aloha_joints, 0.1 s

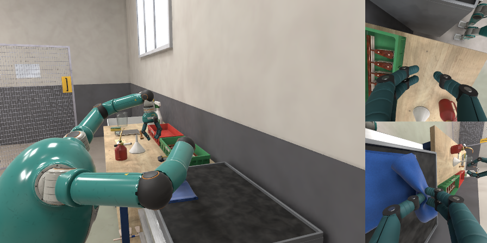R joints 102 70 -65 109 127 -49 -35, 476 -15 1056, 1 79 -62, 2 62 79, 0, tips 0 -10 144, 12 6 146, -12 6 146. L joints 120 96 -75 100 -72 102 -136, 461 382 1097, 8 1 -100, -98 -19 -8, 28, tips 0 23 145, 12 -22 146, -12 -22 147. Torso joints 424. Camera 203 -1064 1469, 28 94 -19, 96 -29 -2
[2.100, 1.682, -1.315, 1.750, -1.251, 1.774, -2.377, 0.22, 0.000, 0.023, 0.145, 0.012, -0.022, 0.146, -0.012, -0.022, 0.147, 1.785, 1.226, -1.143, 1.902, 2.209, -0.855, -0.618, 0.00, 0.000, -0.010, 0.144, 0.012, 0.006, 0.146, -0.012, 0.006, 0.146, 0.424]

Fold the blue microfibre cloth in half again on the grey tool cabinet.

[2.103, 1.682, -1.313, 1.750, -1.251, 1.777, -2.376, 0.22, 0.000, 0.023, 0.145, 0.012, -0.022, 0.146, -0.012, -0.022, 0.146, 1.644, 1.332, -1.068, 1.924, 2.362, -0.829, -0.830, 0.00, 0.000, 0.011, 0.133, 0.012, -0.012, 0.137, -0.012, -0.011, 0.138, 0.423]
